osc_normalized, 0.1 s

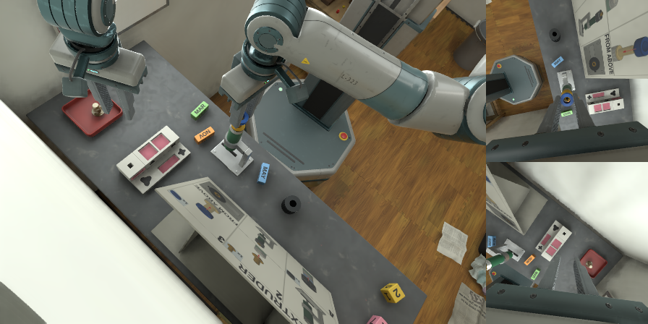R 755 -301 978, 0 0 -100, 41 -91 0, 34. L 599 -106 985, 0 0 -100, 99 -14 0, 30. Camera 919 11 1543, -39 -8 -92, -59 78 18

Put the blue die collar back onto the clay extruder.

[0.000, 0.000, 0.000, 0.000, 0.000, 0.000, 0.48, 0.000, 0.000, 0.000, 0.000, 0.000, 0.000, 0.61]
